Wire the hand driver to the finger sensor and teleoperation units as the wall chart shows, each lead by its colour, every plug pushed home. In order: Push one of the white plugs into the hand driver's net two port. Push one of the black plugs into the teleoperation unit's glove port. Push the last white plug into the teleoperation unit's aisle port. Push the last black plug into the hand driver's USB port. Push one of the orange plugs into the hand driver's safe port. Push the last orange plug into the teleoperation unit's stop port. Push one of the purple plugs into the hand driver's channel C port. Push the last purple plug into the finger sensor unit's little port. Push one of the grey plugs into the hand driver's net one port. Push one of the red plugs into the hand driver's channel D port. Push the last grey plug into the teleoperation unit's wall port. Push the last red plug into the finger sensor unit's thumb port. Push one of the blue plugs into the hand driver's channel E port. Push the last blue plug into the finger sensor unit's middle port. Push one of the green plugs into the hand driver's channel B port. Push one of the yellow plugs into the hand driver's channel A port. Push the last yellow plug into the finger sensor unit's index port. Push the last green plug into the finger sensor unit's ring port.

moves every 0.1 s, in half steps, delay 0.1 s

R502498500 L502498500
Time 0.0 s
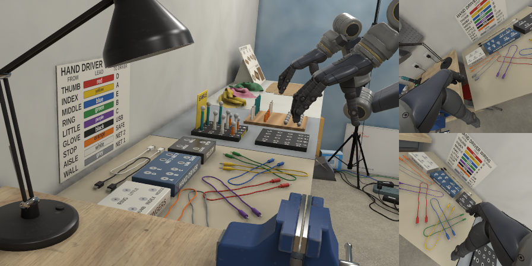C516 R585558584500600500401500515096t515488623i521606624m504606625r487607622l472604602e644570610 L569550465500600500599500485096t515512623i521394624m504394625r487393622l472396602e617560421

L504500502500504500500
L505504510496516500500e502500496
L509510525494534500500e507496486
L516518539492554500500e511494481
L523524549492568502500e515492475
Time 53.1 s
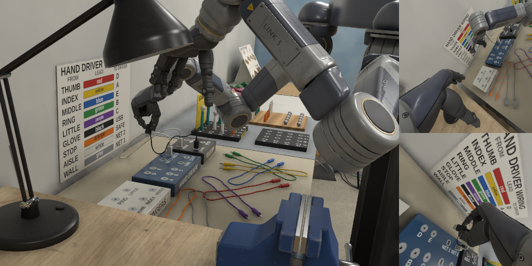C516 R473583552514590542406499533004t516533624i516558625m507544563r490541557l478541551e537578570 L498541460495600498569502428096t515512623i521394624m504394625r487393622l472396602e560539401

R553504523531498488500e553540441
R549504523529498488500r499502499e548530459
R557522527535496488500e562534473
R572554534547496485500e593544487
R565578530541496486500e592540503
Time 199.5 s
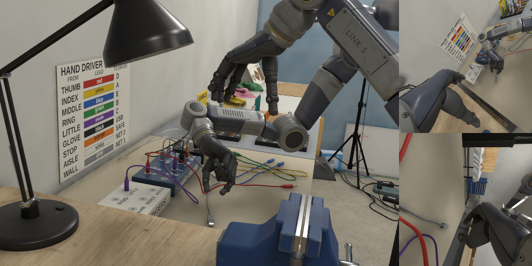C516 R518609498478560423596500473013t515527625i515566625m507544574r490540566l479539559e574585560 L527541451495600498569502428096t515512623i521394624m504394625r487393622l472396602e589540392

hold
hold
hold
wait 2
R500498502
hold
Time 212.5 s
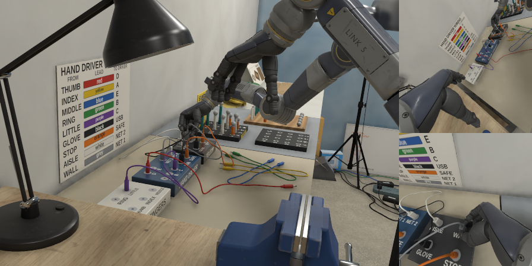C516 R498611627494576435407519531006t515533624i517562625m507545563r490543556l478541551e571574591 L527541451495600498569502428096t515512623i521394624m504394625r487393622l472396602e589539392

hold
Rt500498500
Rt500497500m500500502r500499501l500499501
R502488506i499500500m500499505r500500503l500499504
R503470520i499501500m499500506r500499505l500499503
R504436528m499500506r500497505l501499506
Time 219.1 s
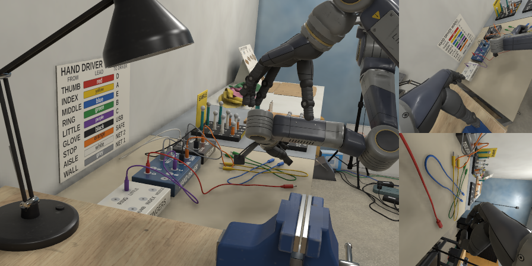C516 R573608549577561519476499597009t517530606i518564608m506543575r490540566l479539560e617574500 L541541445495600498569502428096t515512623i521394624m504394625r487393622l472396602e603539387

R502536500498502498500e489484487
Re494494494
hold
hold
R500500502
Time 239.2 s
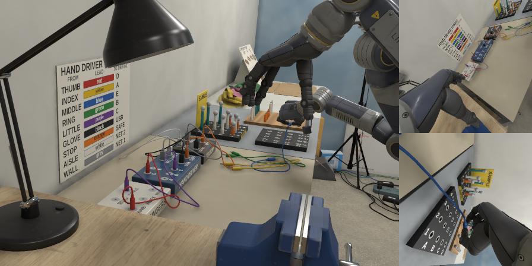C516 R597602653531560574408500538001t517535606i518557608m507545563r490543556l478542551e663587558 L541541446495600498569502428096t515512623i521394624m504394625r487393622l472396602e603540387

hold
Re492504494
R504500500e473514477
Re456522464
Re450522465
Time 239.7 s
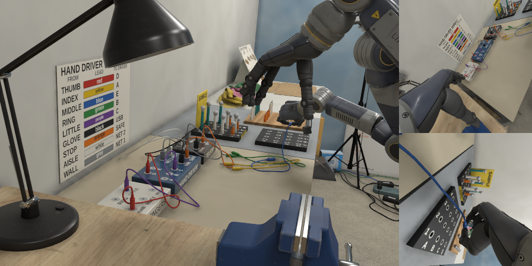C516 R597602653531560574408500538001t518535606i519558608m507545563r490543556l478542551e658590553 L541541446495600498569502428096t515512623i521394624m504394625r487393622l472396602e603539387

Re452518469
Re455514474
Re459512478
Re463510480
Re467506484
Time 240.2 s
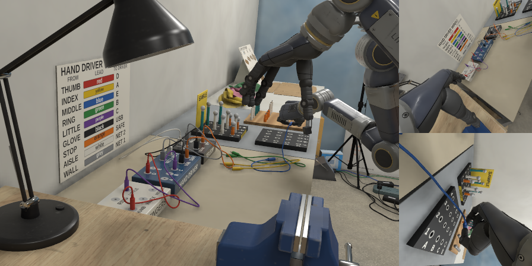C516 R597602653531560574408500538001t518535606i519558608m507545563r490543556l478542551e648593547 L541541446495600498569502428096t515512623i521394624m504394625r487393622l472396602e603540387

Re471504486
Re473504489
Re476504491
Re480502493
Re480502493
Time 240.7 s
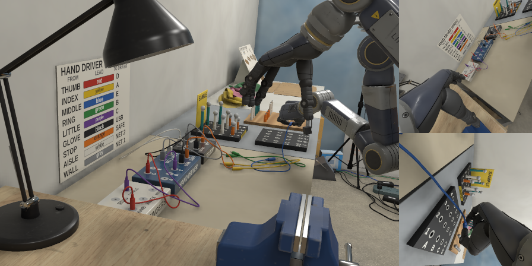C516 R597602653531560574408500538001t518535606i519558608m507545563r490543556l478542551e639594542 L541541446495600498569502428096t515512623i521394624m504394625r487393622l472396602e603539387

hold
Re484502495
hold
R502498502e484500495
R498498500e484500495
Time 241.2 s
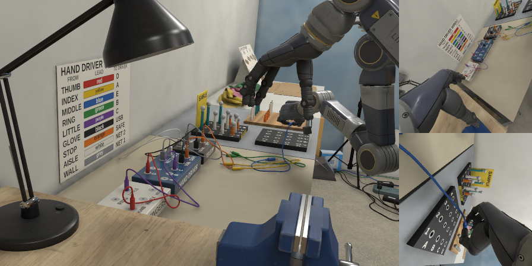C516 R597602653531560574408500539001t518535606i519558608m507545563r490543556l478542551e636595541 L541541446495600498569502428096t515512623i521394624m504394625r487393622l472396602e603540387

R492490498e488502503
R478476493
R459454488500496500500
R441434483502490500500
R435422478506472498500
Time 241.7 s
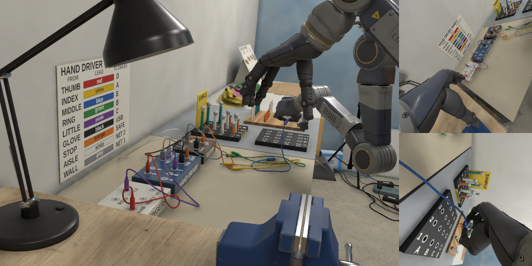C516 R590594650529560575407500536001t518535606i519558608m507545563r490543556l478542551e632596546 L541541446495600498569502428096t515512623i521394624m504394625r487393622l472396602e603540387

R439416475508450498500
R449414473510438499500t501507496
R459412474514432501500t501508496i501494498
R467410472516428503500t501509495i501493497
R475410475516426505500t501510494i501492496
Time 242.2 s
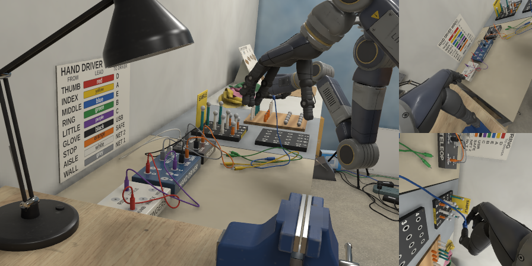C516 R573570643487551585401500485001t518535606i519558608m507545563r490543556l478542551e622596559 L541541446495600498569502428096t515512623i521394624m504394625r487393622l472396602e603540387

R483410477514428507500t501511494i501491496
R489410477512428509500i502490495
R493406476511428511500e485452623
R495404476509428513500e517444621
R495402476507428512500e524436613
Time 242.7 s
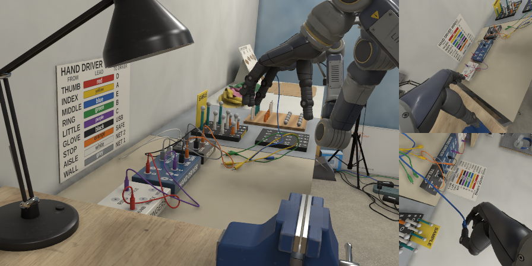C516 R566545635431537562433500426001t517536606i519557608m507545563r490543556l478542551e616585591 L541541446495600498569502428096t515512623i521394624m504394625r487393622l472396602e603540387

R491400475507430512500e518426603
R489396473505436512500e515422591
R488394471501444512500e506420576
R486394469500466508500e509424563
R484394465e503426550
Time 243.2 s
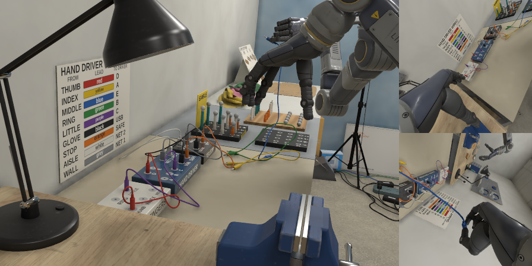C516 R562519627405527516483500401001t517536606i519557608m507545563r490543556l478542551e619568611 L541541446495600498569502428096t515512623i521394624m504394625r487393622l472396602e603540387

R486394463e488428541
R486394461e478424535
R486396463500500502500e478420531
R486402465t502508495i501493496e479420525
R489424473t502509495e485436517
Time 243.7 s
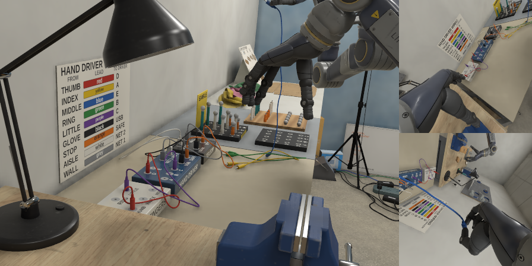C516 R557487616404527512488500401001t517536606i519557608m507545563r490543556l478542551e615541624 L541541446495600498569502428096t515512623i521394624m504394625r487393622l472396602e604539387

R495450482t501506497i500495498
R499476490t500503499i501496498
R502492498t500503500i501496498
Rt499500503i500498501m500499512r500497510l501497509
Rt499501503
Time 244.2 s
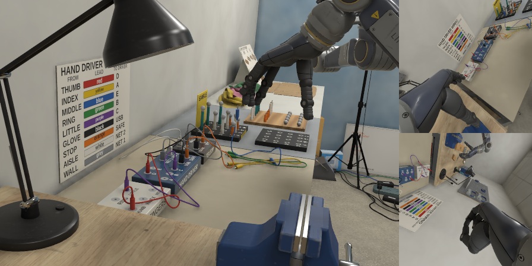C516 R555478612404526512488499401000t518541604i520552606m507545563r490543556l478542551e614535626 L541541446495600498569502428096t515512623i521394624m504394625r487393622l472396602e603540387

Rt499502502
Rt500501499i500498499m499500502
R504498496t501506496i502493496m500500498r500500498l500501498
Rt501509494i502489493m500500497r500500497l501500497
Rt501510494i502489493m500500497l501500497
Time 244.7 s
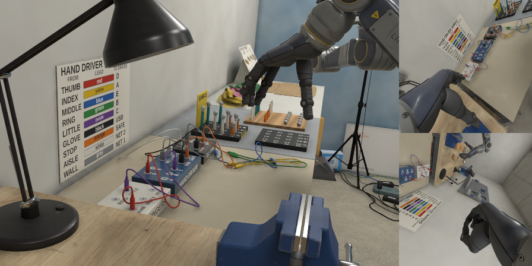C516 R555478612404526512488499401000t518542605i520552608m506544573r490540564l479539558e614535626 L541541446495600498569502428096t515512623i521394624m504394625r487393622l472396602e603540387

Rm500500497r500500497l501501498
Rm500500497r500500497l501500498
Rm500500497l500500498
R502508494500500498500t502508496i502493495
R503530490500500492500t501497501i500504499m500500502r500500501l500500501
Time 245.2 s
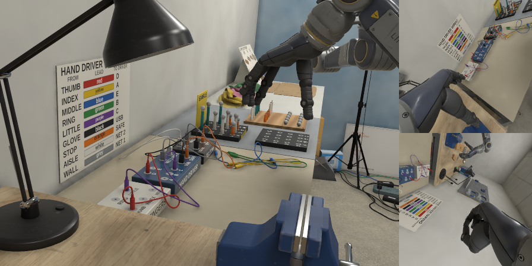C516 R555478612404526512488499401000t517542605i519551607m507544569r490540561l479539555e614535626 L541541446495600498569502428096t515512623i521394624m504394625r487393622l472396602e603540387

R499560484497498482500t499484502i498517500m500499504r500500504l500500503
R497592478496498470500t498478502i497520500m500498504
R496614472496498460500t499481501i497518501m500499503r500500504e517546489
R494622470494498456500t500489500i499510500m500501503l500500502e537544490
R496622472495498452500t501496499r500500502e531538490
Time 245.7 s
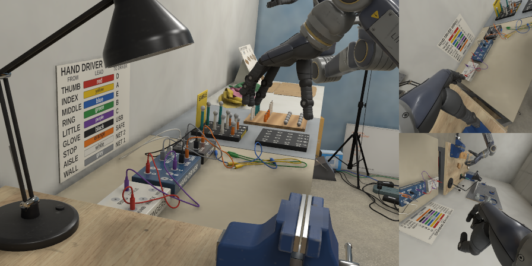C516 R554499607412547510489500401019t515523607i517570608m507542572r490540564l479539557e616545623 L541541446495600498569502428096t515512623i521394624m504394625r487393622l472396602e603540387

R496622472495498450500l500500502e521532489
R494622470495498452500e525524491
R492622470494498454500e515530487
R494624472496498458500e501542478
R494624470498498466500e500554470
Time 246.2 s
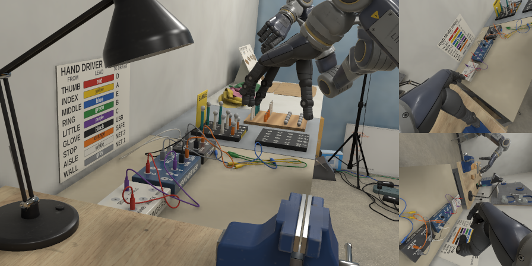C516 R553539599446584505490500400026t517519606i517575607m507544574r490540566l479539560e623557619 L541541446495600498569502428096t515512623i521394624m504394625r487393622l472396602e603539387

R496626470497498478500e510566458
R498626470e523576443
R501618476500512498500e534580432
R503602486500536496500e532580418
R504588494498554494500e529576405
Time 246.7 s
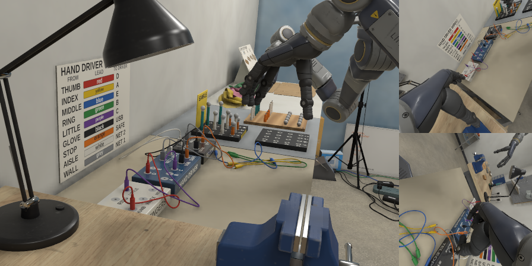C516 R552571592458591505488500401026t517519606i517575607m507544574r490540566l479539560e628574606 L541541446495600498569502428096t515512623i521394624m504394625r487393622l472396602e603540387

R504576496498558494500e520570393
R504572496498558494500e501566372
R504576498496560494500e488560351
R506586498498552496500e486542347
R508596500500530496500e491522363
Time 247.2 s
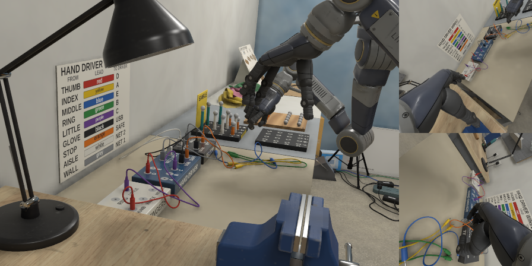C516 R553594591471593522438499422026t517519606i517575607m507544574r490540566l479539560e631593573 L541541446495600498569502428096t515512623i521394624m504394625r487393622l472396602e603539387

R510596503500512498500
R510586501
R508564502
R504540502
R502522500
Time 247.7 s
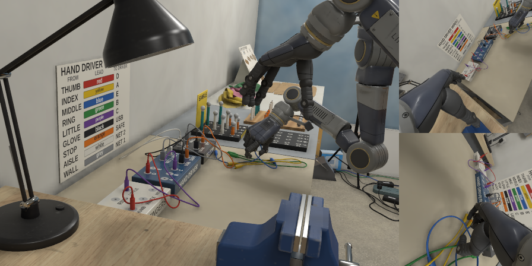C516 R555619592476594525427500431026t517519606i517575607m507544574r490540566l479539560e631596546 L541541446495600498569502428096t515512623i521394624m504394625r487393622l472396602e603539387

hold
hold
hold
R502500502
Rt500503500i500497500
R502500500500502500500t500504500i500495500
